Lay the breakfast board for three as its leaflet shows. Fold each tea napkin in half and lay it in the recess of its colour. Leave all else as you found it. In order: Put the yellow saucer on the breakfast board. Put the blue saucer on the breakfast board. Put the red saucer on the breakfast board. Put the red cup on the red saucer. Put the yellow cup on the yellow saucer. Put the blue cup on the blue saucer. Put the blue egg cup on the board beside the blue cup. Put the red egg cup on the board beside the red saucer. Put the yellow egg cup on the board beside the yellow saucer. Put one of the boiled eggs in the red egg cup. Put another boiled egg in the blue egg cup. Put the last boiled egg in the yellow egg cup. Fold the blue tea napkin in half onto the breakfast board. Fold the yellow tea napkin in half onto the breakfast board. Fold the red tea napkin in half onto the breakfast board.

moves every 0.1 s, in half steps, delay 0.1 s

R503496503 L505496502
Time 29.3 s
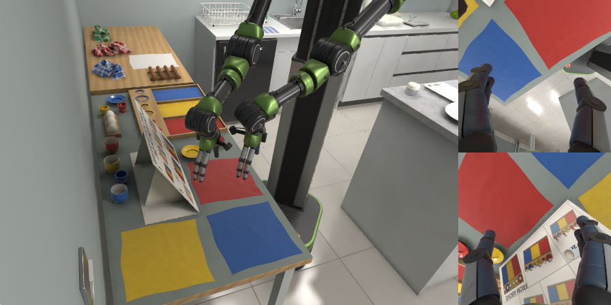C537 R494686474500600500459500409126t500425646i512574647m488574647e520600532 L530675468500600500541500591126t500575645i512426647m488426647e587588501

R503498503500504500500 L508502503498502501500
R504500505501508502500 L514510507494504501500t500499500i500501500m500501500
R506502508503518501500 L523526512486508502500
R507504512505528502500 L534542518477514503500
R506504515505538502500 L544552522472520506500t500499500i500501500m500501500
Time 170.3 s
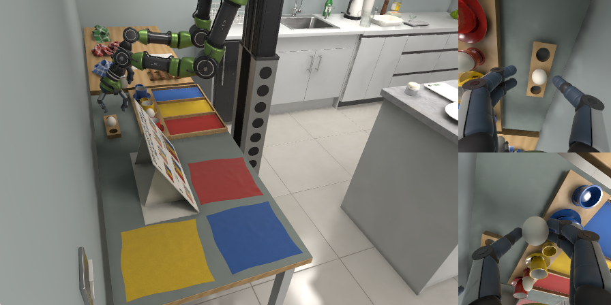C537 R378689643500600500563500578036t500473645i512527647m488526647e475634676 L382690572500600500410500457058t500538646i512463647m488464647e484630574

R539500586 L468512527
R541504580 L477516523
R539506575500502500500 L485518520
R535514566 L492520512
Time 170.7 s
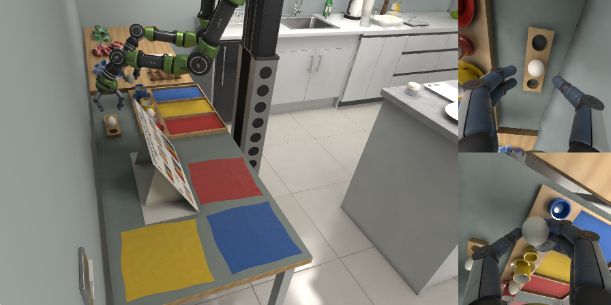C537 R384690657500600500563500578036t500473645i512527647m488526647e482635678 L377693577500600500409500458058t500538646i512463647m488464647e478628575

R532522554 L494522507
R525530537 L498522505
R519532524 L498520505
R512528512 L500514504
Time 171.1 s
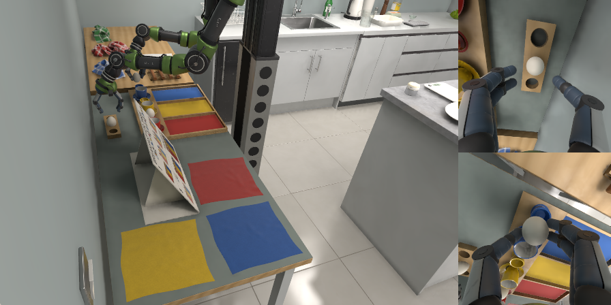C537 R389694665500600500563500577036t500473645i512527647m488526647e487635678 L376696578500600500409500458058t500538646i512463647m488464647e477627576

R507520506 L499510503
hold
R503504501
hold
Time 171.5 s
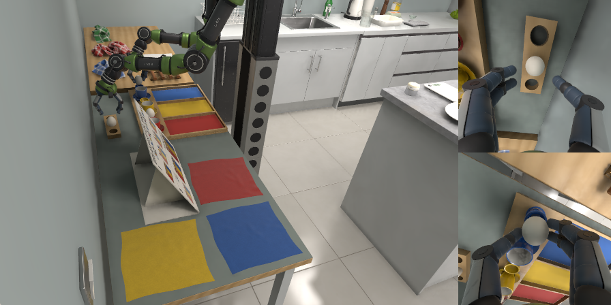C537 R389697667500600500563500577036t500473645i512527647m488526647e487635678 L375698579500600500409500458058t500538646i512463647m488464647e476627576

hold
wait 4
R502502499
R504506498
R504512498
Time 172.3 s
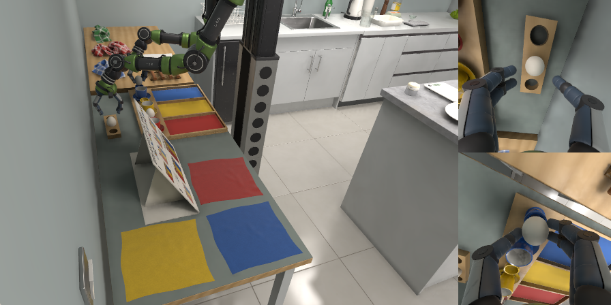C537 R390698667500600500563500577036t500473645i512527647m488526647e487635678 L375698579500600500409500458058t500538646i512463647m488464647e476627576

R504514498
R502514499
R502512499
R502512499
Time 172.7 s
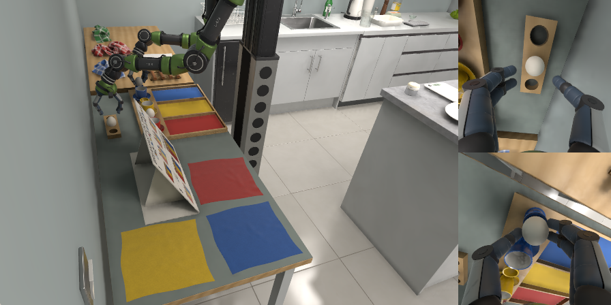C537 R390700667500600500563500577036t500473645i512527647m488526647e487635678 L375698579500600500409500458058t500538646i512463647m488464647e476627576

R503510501
R504508500
R504506498
R504504498
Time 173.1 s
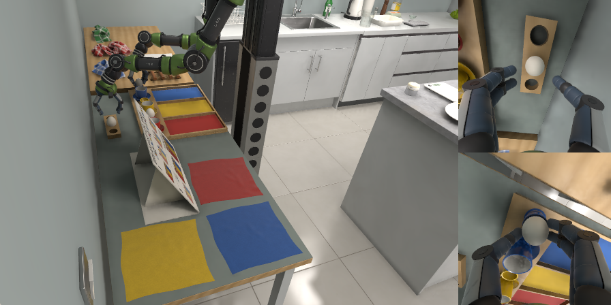C537 R390702667500600500563500577036t500473645i512527647m488526647e487635678 L375698579500600500409500458058t500538646i512463647m488464647e476627576

hold
hold
hold
Rt500503500i500497500m500498500
Rt500499500i500499500m500499500
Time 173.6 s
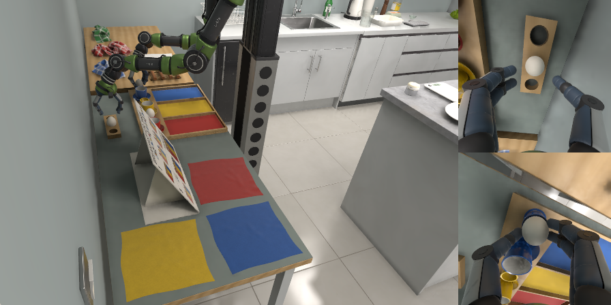C537 R390703667500600500563500577037t500473645i512527647m488526647e487635678 L375698579500600500409500458058t500538646i512463647m488464647e476627576

Rt500499500i500502500m500502500
Rt500497500i500503500m500503500
Rt500497500i500504500m500504500
Rt500492500i500508500m500508500
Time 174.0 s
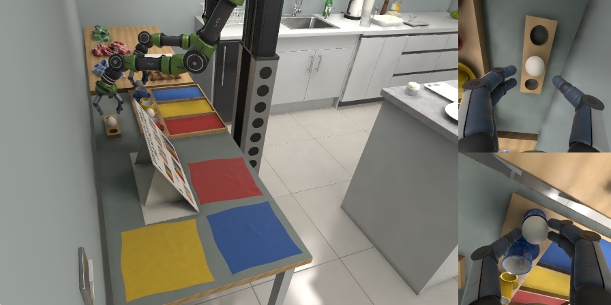C537 R390703667500600500563500577042t500470646i512530647m488529647e487635678 L375698579500600500409500458058t500538646i512463647m488464647e476627576

Rt500492500m500508500
R502500499
hold
hold
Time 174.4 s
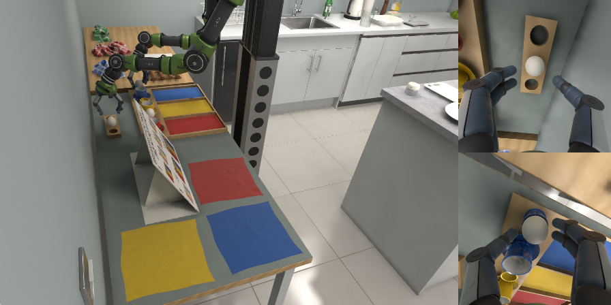C537 R390703667500600500563500577057t500462646i512537647m488536647e487635678 L375698579500600500409500458058t500538646i512463647m488464647e476627576

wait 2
R502490499
R502478499
R503458501
R503442501
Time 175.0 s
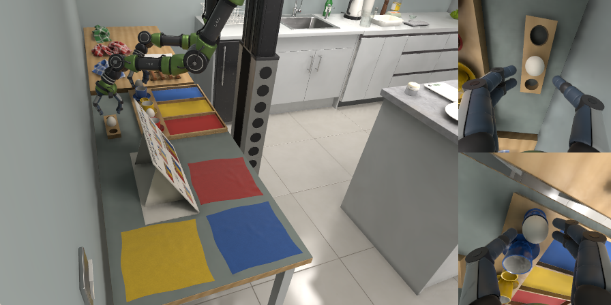C537 R390701667500600500563500577057t500462646i512537647m488536647e487635678 L375698579500600500409500458058t500538646i512463647m488464647e476627576

R503428503500498500500
R509420505500496500500
R526422519500488500500
R544430537500478500500
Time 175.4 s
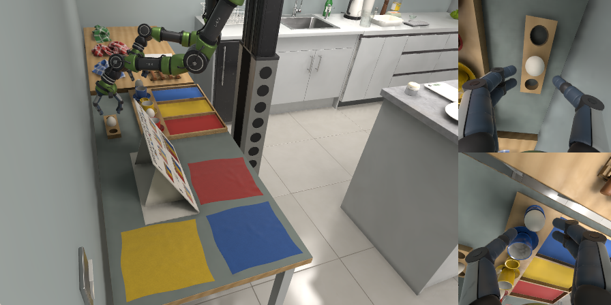C537 R390691667500600500563500578057t500462646i512537647m488536647e488635677 L375698579500600500409500458058t500538646i512463647m488464647e476627576

R564448557502470499500
R572462567501464497500
R563478560501468497500
R546486546499476498500
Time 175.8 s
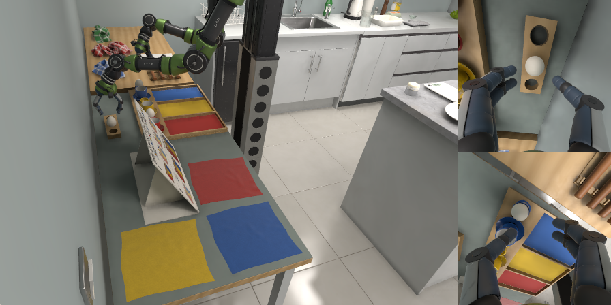C537 R398682675500600500551500586057t500462646i512537647m488536647e493634676 L375698579500600500409500458058t500538646i512463647m488464647e476627576

R526494526500486500500
R514498512
hold
hold
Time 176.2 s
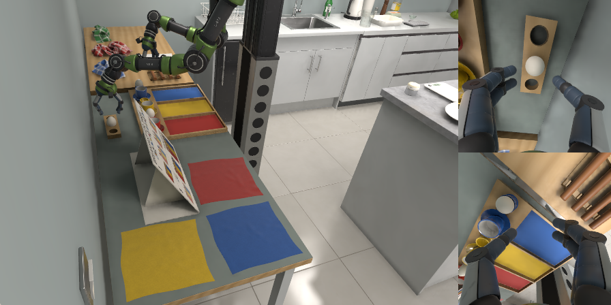C537 R404680681500600500541500591057t500462646i512537647m488536647e495634674 L375698579500600500409500458058t500538646i512463647m488464647e476627576

hold
L502504499
L502510499
L502522499
L501532497m500499500
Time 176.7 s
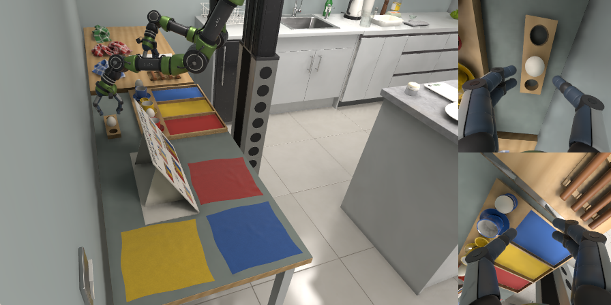C537 R404680681500600500541500591057t500462646i512537647m488536647e495634674 L375700579500600500409500458058t500538646i512463647m488464647e476627576

L501538497
L500542496
L501542497
L501540497
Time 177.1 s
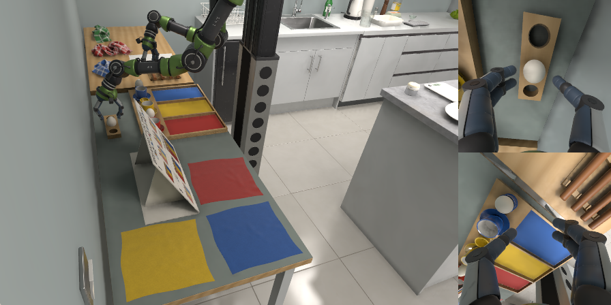C537 R404680681500600500541500591057t500462646i512537647m488536647e495634675 L375707578500600500409500458058t500538646i512463647m488463647e473626576

L502532499
L504522498
L504512500
hold
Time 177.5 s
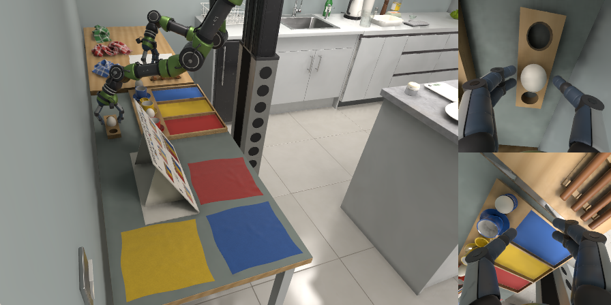C537 R404680681500600500541500591057t500462646i512537647m488536647e495634674 L375711578500600500409500458058t500538646i512463647m488463647e472625576

hold
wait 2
Lt500492500i500508500m500508500
Lt500488500i500512500m500512500
Lt500488500i500512500m500512500
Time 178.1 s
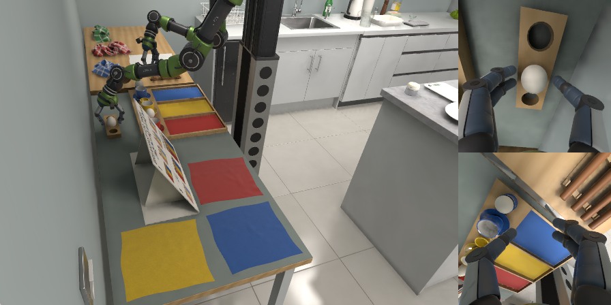C537 R404680681500600500541500591057t500462646i512537647m488536647e495634674 L375712578500600500409500458051t500534646i512466647m488466647e472625576

Lt500495500i500504500m500504500
L502498499t500497499i500502499m500502499
Lt500495498i500503499m500502499
Lm500503499
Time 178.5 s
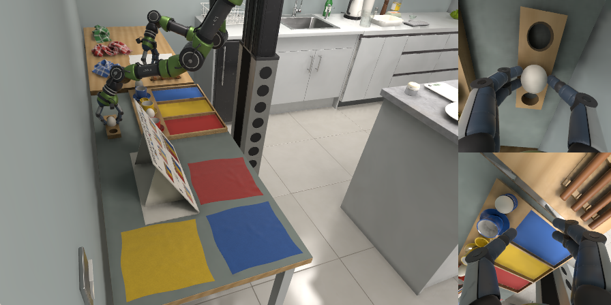C537 R404680681500600500541500591057t500462646i512537647m488536647e495634674 L375711578500600500409500458038t500528646i512473647m488473647e472625576

Lt500494499i500505499m500505499
hold
hold
L502494499m500504499
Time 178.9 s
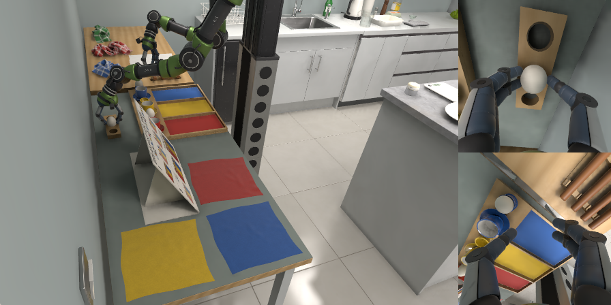C537 R404680681500600500541500591057t500462646i512537647m488536647e495634674 L375712578500600500409500458037t500527645i512473646m488473646e472625576

L502490499
L502480499
L502470499500502500500
L502462499
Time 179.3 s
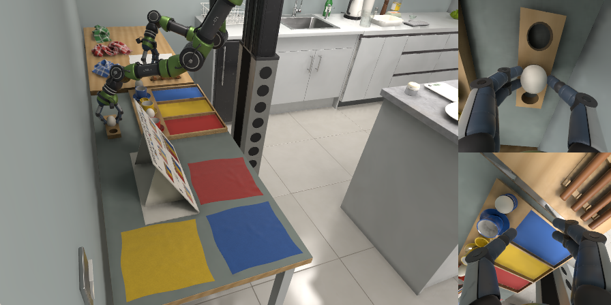C537 R404680681500600500541500591057t500462646i512537647m488536647e495634674 L375710578500600500409500458037t500527645i512473646m488473646e473625576

L502460499
L501460497
L502458499
L505452507
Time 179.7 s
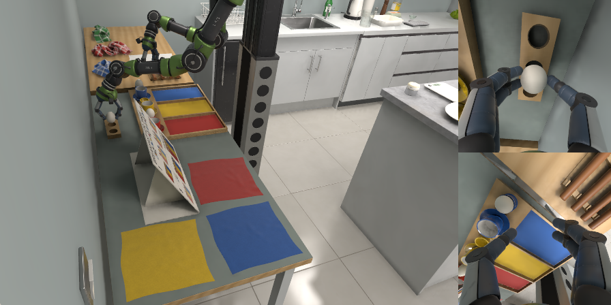C537 R404680681500600500541500591057t500462646i512537647m488536647e495634674 L375704578500600500409500458037t500527645i512473646m488473646e475626576

L510448518
L521452543500502500500
L530460570500504500500
L537468591500506500500
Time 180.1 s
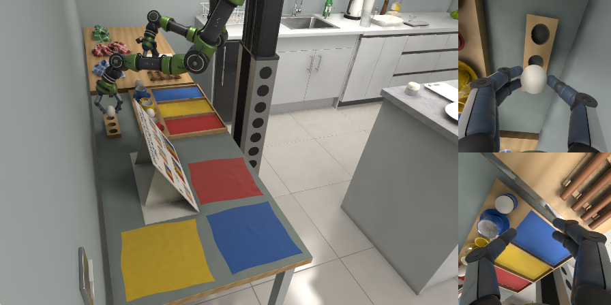C537 R404680681500600500541500591057t500462646i512537647m488536647e495634674 L377696582500600500409500459037t500527645i512473646m488473646e478628577

L540474603500506500500
L540478607500506500500
L542482608502506499500
R502498499 L544486603
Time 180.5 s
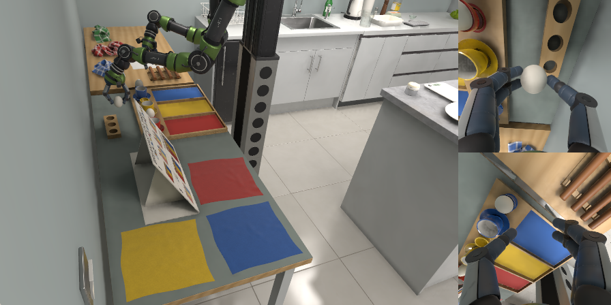C537 R404680681500600500541500591057t500462646i512537647m488536647e495634675 L383692598499600499408499462037t500527645i512473646m488473646e482629581

L547488595502504499500
L552492586
L558496575
L562500567500502500500
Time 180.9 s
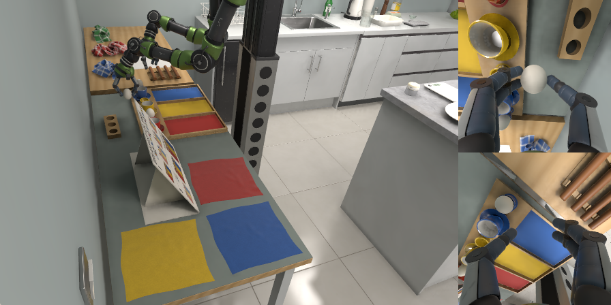C537 R404680681500600500541500591057t500462646i512537647m488536647e495634675 L390690614500600500407499464037t500527645i512473646m488473646e486630585

L563506560
L559514551
L550520541
L538528527
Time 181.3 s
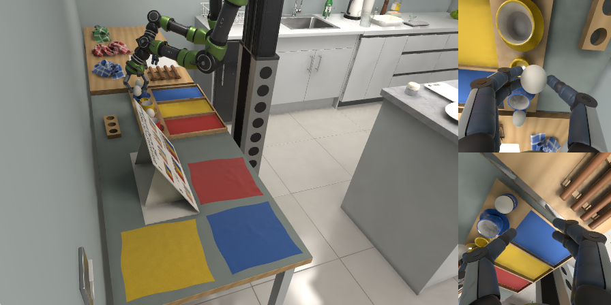C537 R404680681500600500541500591057t500462646i512537647m488536647e495634675 L400691624499600500406499465037t500527645i512473646m488473646e491631586

L527530517
L517526508
L511520504
hold
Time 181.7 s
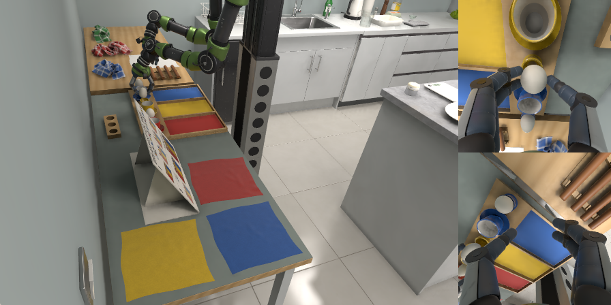C537 R404680681500600500541500591057t500462646i512537647m488536647e495634675 L404696627500600500407500464037t500527645i512473646m488473646e492631586

hold
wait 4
L503498497
hold
hold
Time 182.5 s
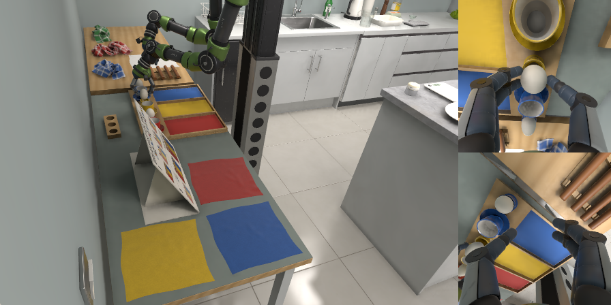C537 R404680681500600500541500591057t500462646i512537647m488536647e495634675 L404697627500600500407500465037t500527645i512473646m488473646e492631586

hold
L502500499
L502502499
L502506499
L502508499
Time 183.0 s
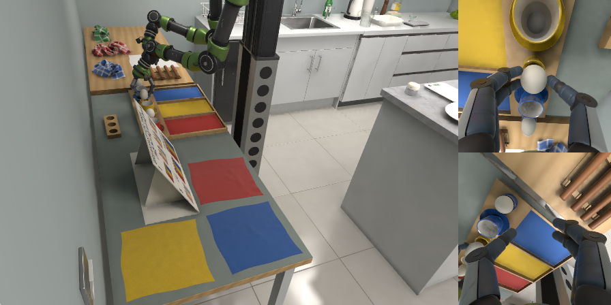C537 R404680681500600500541500591057t500462646i512537647m488536647e495634675 L404698627500600500407500465037t500527645i512473646m488473646e492631586

L502512499
L502512499
L502514499
L502514499
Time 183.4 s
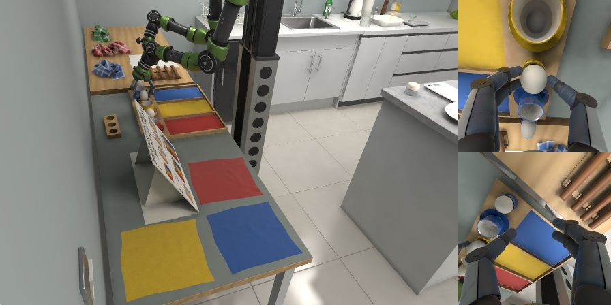C537 R404680681500600500541500591057t500462646i512537647m488536647e495634675 L404700627500600500407500464037t500527645i512473646m488473646e492631586

L502514499
L502512499
L502510499
hold
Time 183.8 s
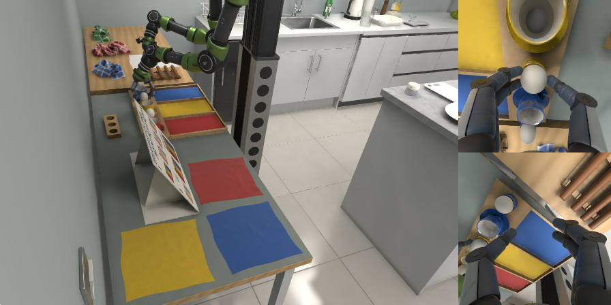C537 R404680681500600500541500591057t500462646i512537647m488536647e495634675 L404702627500600500407500465037t500527645i512473646m488473646e492631586

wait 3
Lt500497500i500502500m500502500
Lt500501500i500501500m500501500
Lt500502500i500498500m500498500
Lt500503500i500497500m500497500
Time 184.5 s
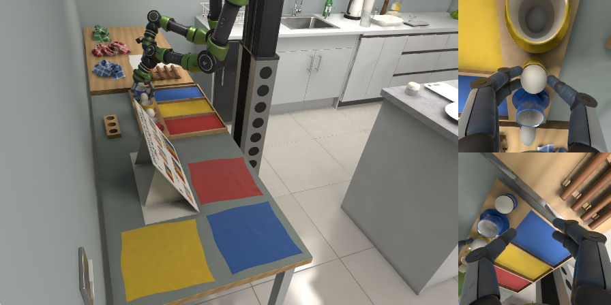C537 R404680681500600500541500591057t500462646i512537647m488536647e495634675 L404703627500600500407500465039t500529646i512473647m488473647e491631586

L502500499t500503500i500496500m500496500
Lt500508500i500492500m500492500
Lt500508500m500493500
Li500494500
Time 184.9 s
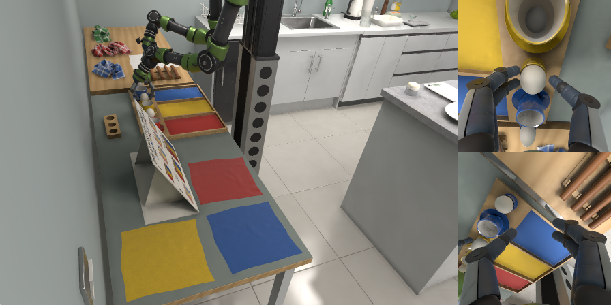C537 R404680681500600500541500591057t500462646i512537647m488536647e495634675 L404703627500600500407500465052t500535646i512466647m488466647e491631586

hold
hold
Lm500499500
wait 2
L504486498
L504468498
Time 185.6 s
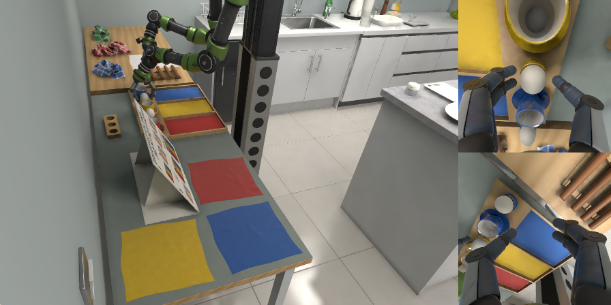C537 R404680681500600500541500591057t500462646i512537647m488536647e495634675 L404703627500600500407500464058t500538646i512463647m488463647e491631586

L504444498
L502424499500498500500
L501408493500490500500
L503404486502480499500
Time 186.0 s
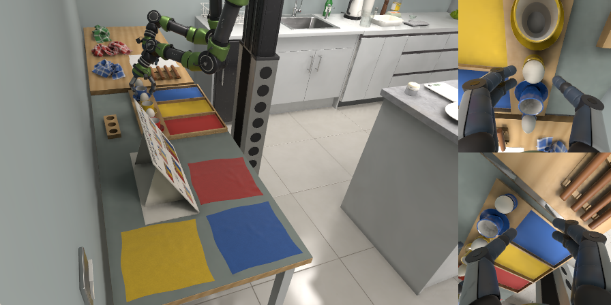C537 R404680681500600500541500591057t500462646i512537647m488536647e495634675 L404692627499600500407499463058t500538646i512463647m488463647e493631585

L499418478503466497500
L496442476504458494500
L493466475508454492500
L492484475509452492500
